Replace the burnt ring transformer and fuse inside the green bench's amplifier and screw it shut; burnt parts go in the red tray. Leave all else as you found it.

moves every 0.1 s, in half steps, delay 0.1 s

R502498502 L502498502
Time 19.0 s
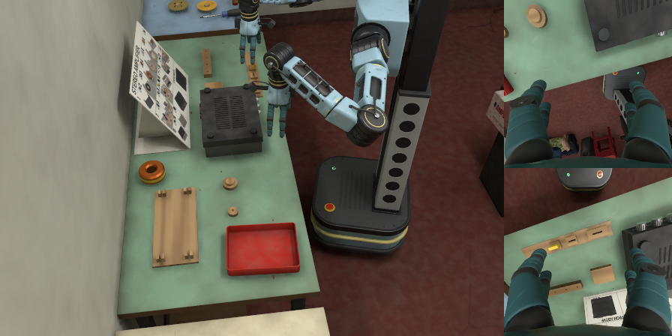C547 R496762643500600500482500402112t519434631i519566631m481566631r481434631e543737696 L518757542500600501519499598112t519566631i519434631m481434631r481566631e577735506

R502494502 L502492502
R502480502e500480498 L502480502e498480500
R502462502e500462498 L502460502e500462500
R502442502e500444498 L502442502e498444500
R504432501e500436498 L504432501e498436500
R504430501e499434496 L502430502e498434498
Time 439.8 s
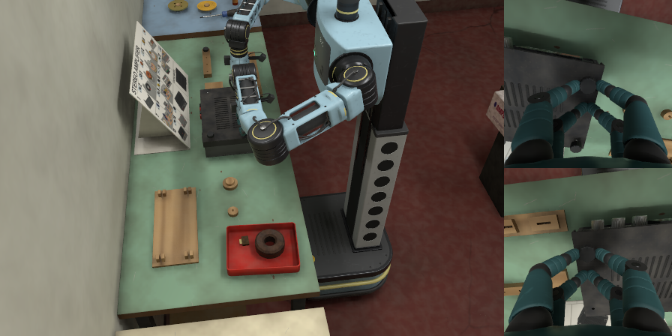C547 R487778612500600500503500400018t518482631i519517631m481504632r481494631e516718682 L492778551501600499527499404019t519517631i519482631m481493630r481505630e509721478

R517500521500656500500 L508498521500654500500
R520500518500654500500 L514498520500656500500
R523500514500654500500 L520496516500656500500
R526500509500654500500e516494509 L523498512500656500500
R527500505500654500500 L526498507500654500500
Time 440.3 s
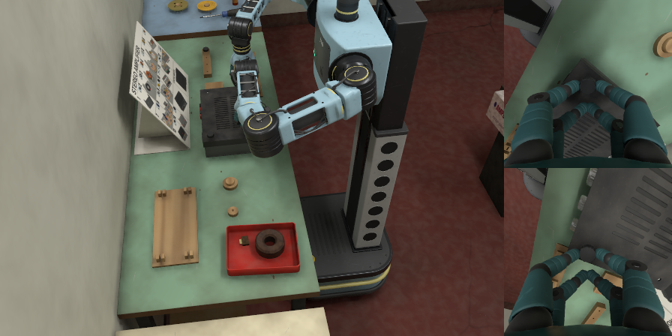C547 R489778616500600500409500458018t518482631i519517631m481504632r481494631e521718686 L493778557500600498422499437019t519517631i519482631m481493630r481505630e507718482

R526500499500654500500 L527498503500654500500e496480501
R527500492500654500500 L528498498500654500500e497478496
R524500487500654500500 L527498492500654500500
R521500483500654500500 L524498489500654500500
R518500478500654500500 L521498483500654498500
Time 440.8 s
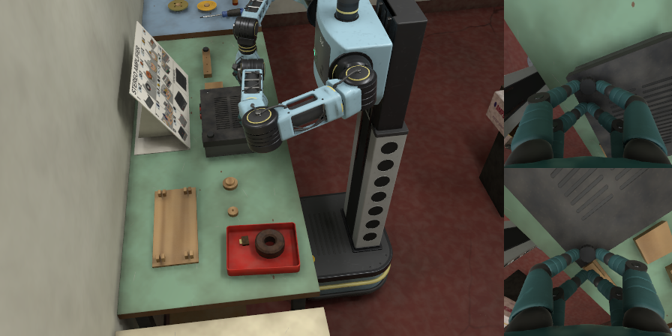C547 R493778616500600500419500558018t518482631i519517631m481504632r481494631e523718687 L498778558498600499407499537019t519517631i519482631m481493630r481505630e506714482

R513498475500656500500 L518498480500654500500
R508498478500630500500 L512498479500630500500
R505498485500586500500 L507500486500584500500
Re493498497
Ri499486494
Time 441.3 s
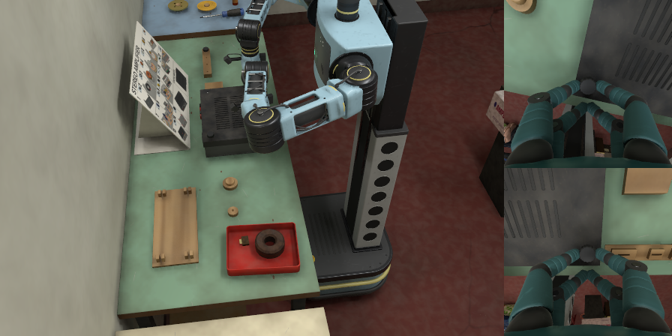C547 R495778613500600500489500599019t518482631i519517631m481504632r481494631e521721685 L502778556499600501465499594019t519517631i519482631m481493630r481505630e507712479

L502498498500504500500
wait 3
Rt500504499i499493498m500493497r500507497 Lt500496499i500507498m500506498r500494498
R502498498500498500500t500499500i500499500m500501500r500501500 L502498498500498500500t500501500i500501500m500499500r500499500
R502498498500494500500t500498500i500502500m500502500r500498500 L502498500500494500500t500502500i500498500m500498500r500502500
R500498500500482500500t500496500i500504500m500504500r500496500 L500498502500484500500t500504500i500496500m500496500r500504500
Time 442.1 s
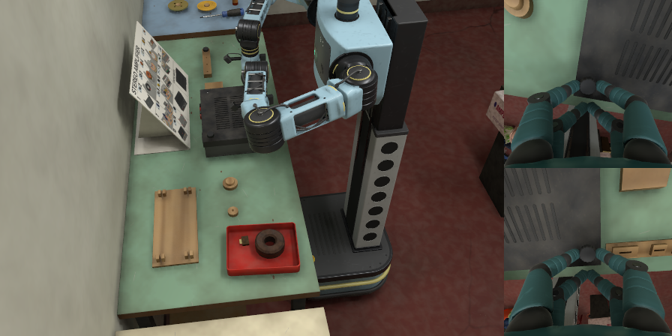C547 R495778613500600500495500600020t518482631i519518631m481505632r481493631e520720685 L502778555499600501471499596020t519518631i519482631m481493631r481506631e507712479

R499498506500444500500t500490499i500509499m500514499r500485499 L497498507500444500500t500508500i500491500m500486500r500514500
R497498515500398500500t500493500i500510499m500517499r500485500 L492498512500400502500m500486500r500516500e495506513
R494500520500364500500t500499500i500504500 L487500515500364502500t500502500i500498500e493508518
R490500522500348500500i500499500r500494500 L485500515500348500500t500498500m500494500r500508500
R485500517500342500500m500503500 L482500512500342500500
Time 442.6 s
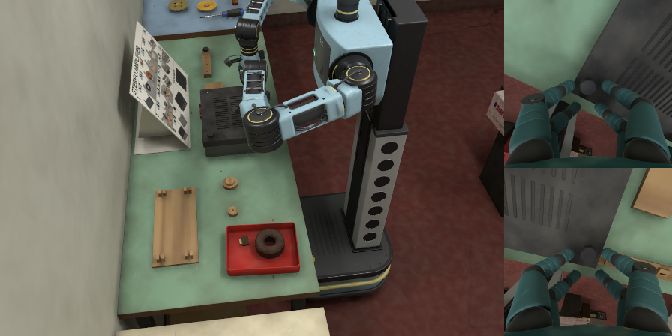C547 R494778614500600500453500588037t518474631i519527631m481521631r481479631e522719686 L500778557499600500433499574036t519526631i519474632m481479631r481520631e506713481

R482498512500340500500i500497500 L479500506500342500500
R479498506500338500500 L478500500500342500500
R476498501500338500500 L478500494500340500500
R474498495500338500500e482496491 L479498488500340502500e505512493
R478498490500338502500 L481500486500340502500e506510491
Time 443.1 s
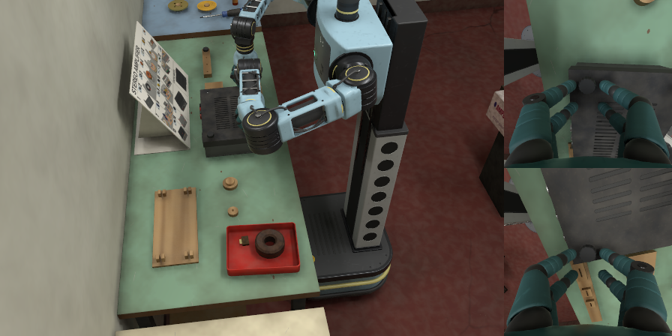C547 R491778616500600500400500499031t518476631i519524631m481524631r481477631e522718686 L495778558500600499403499476031t519523631i519476632m481477631r481523631e506716482

R481498486500338502500 L484498483500340502500
R484498481500338500500 L490498480500340500500
R487500478500340500500 L495500475500340500500
R493500475500340500500 L501500473500342500500
R499500474500340500500 L505500473500342500500e516516476
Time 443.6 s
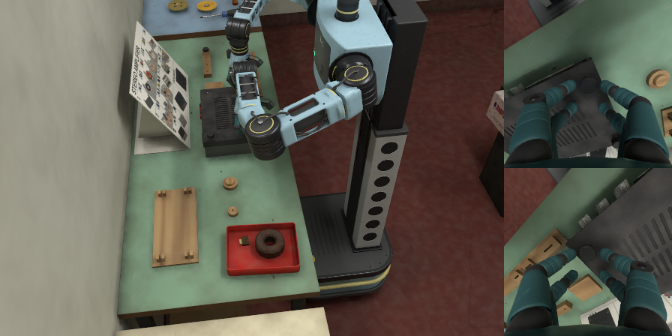C547 R487778614500600500456500410031t518476631i519524631m481524631r481477631e518718684 L492778554501600499477499403031t519523631i519476632m481477631r481523631e508719480

R505498473500338502500 L509500474500340500500e516512476
R511498473500338502500 L516500476500340500500
R516498476500338500500 L520500480500340500500
R520498480500338500500e486494491 L523498485500340500500
R523498483500340500500e488492492 L526498489500340500500
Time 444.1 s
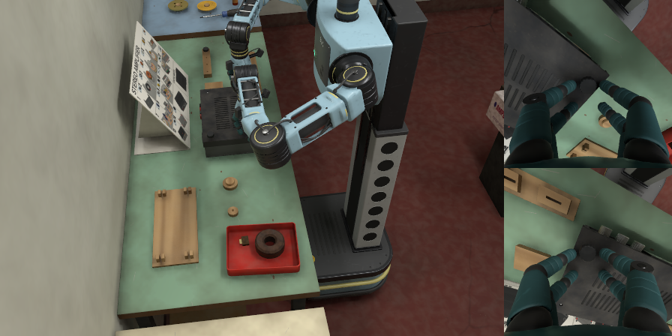C547 R488778610500600500560500420031t518476631i519524631m481524631r481477631e514718681 L494778549501600500576499435031t519523631i519476632m481477631r481523631e511723475

R524498489500340500500e493490497 L526500497500340500500
R526500497500340500500e500492502 L527500501500340500500
R527500503500338500500e505490505 L526500505500340500500
R526500507500338500500 L524500509500340500500
R525500511500338500500 L522500516500340500500
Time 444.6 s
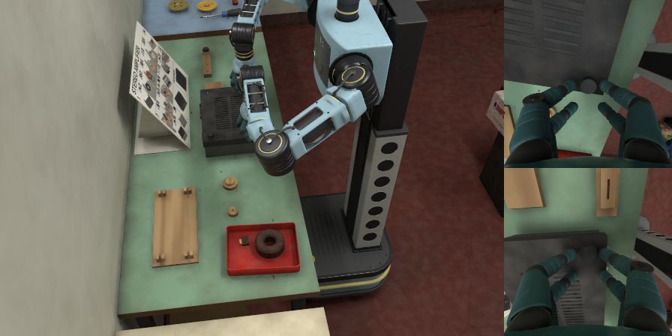C547 R491778609500600500600500506031t518476631i519524631m481524631r481477631e513717681 L499778549501600501596499527031t519523631i519476632m481477631r481523631e514728474

R519500514500348500500 L516498519498348500500
R513500512500388500500 L511498516500390500500
R507500507500436500500 L508500509500436500500
L505500503
R502498500
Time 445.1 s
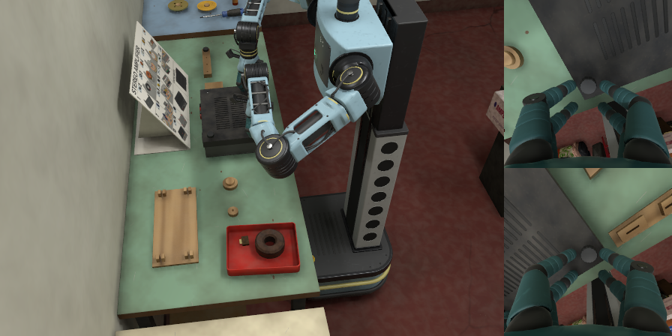C547 R494778611500600500548500588031t518476631i519524631m481524631r481477631e516715683 L502778552500600501529499596031t519523631i519476632m481477631r481523631e514734477

hold
hold
Rt500505500i500495500m500495500r500505500 Lt500495500i500506500m500505500r500495500
R504498499500502500500 L502500498498502502500
Rt500505500m500495500r500505500 L502500498498504502500t500495500i500506500m500505500r500495500
